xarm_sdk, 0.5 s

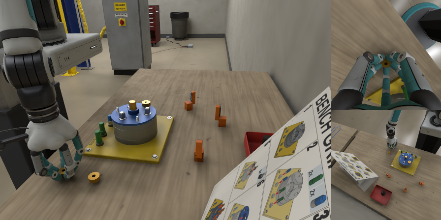R 288 -339 22, 0 0 -100, 18 98 0, 20, tips 0 -17 147, 16 -6 146, 10 15 147, -10 16 147, -17 -5 147. Base. Camera 626 -697 392, -19 87 -46, 98 20 -4
arm.set_servo_cartesian([288.4, -338.5, 21.7, 179.7, 0.1, 169.5])
arm.set_gripper_position(110)
arm.move_thumb(0.0, -17.1, 147.2)
arm.move_index(16.1, -5.7, 146.0)
arm.move_middle(10.2, 15.0, 147.2)
arm.move_ring(-10.4, 16.4, 147.3)
arm.move_little(-17.2, -5.0, 146.8)
base.move(0.0, 0.0, 0.0)

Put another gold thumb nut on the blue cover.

arm.set_servo_cartesian([288.1, -338.7, 46.0, 179.7, 0.1, 169.5])
arm.set_gripper_position(32)
arm.move_thumb(0.0, -0.1, 138.3)
arm.move_index(-1.1, 1.5, 134.7)
arm.move_middle(-3.1, -4.9, 133.1)
arm.move_ring(1.6, -4.6, 133.3)
arm.move_little(4.3, 1.4, 133.1)
